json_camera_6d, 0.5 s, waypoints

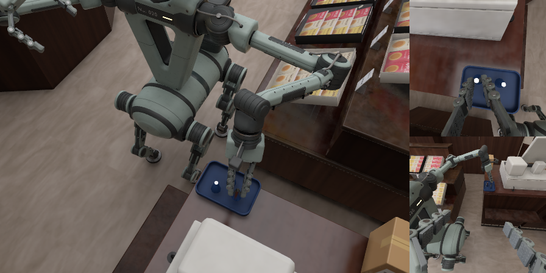R -362 -262 782, 75 58 32, -49 81 -31, 116. L 84 132 797, -6 81 58, -99 -13 8, 19. Camera 1623, 0 -53 -85
{"right": {"position": [-0.362, -0.262, 0.782], "rotation": [0.441, -0.070, -0.895, -0.494, 0.813, -0.307], "gripper": 0.116}, "left": {"position": [0.084, 0.132, 0.797], "rotation": [-0.141, 0.567, -0.812, -0.989, -0.126, 0.083], "gripper": 0.019}}

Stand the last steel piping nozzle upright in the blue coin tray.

{"right": {"position": [-0.362, -0.262, 0.782], "rotation": [0.441, -0.070, -0.895, -0.495, 0.813, -0.307], "gripper": 0.116}, "left": {"position": [0.083, 0.136, 0.806], "rotation": [-0.141, 0.574, -0.807, -0.989, -0.127, 0.082], "gripper": 0.012}}
